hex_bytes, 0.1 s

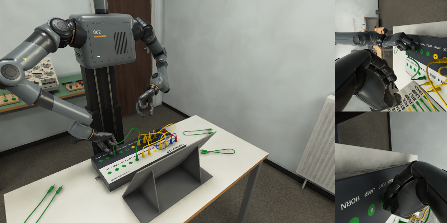R -278 688 843, 55 80 -26, 35 7 94, 2, tips 16 36 124, 24 53 123, 6 56 125, -13 42 58. L -103 518 951, 24 67 -70, 95 0 32, 25, tips 17 -26 124, 25 -68 125, 6 -67 124, -13 -41 67. Base. Camera 763, 1 46 89, 100 -2 0

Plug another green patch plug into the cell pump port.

800800800800800800C9C7FC7AD80A80183C80580083D8048017F381A800800800800800800BD6800800800800800800800800800800800800800800800
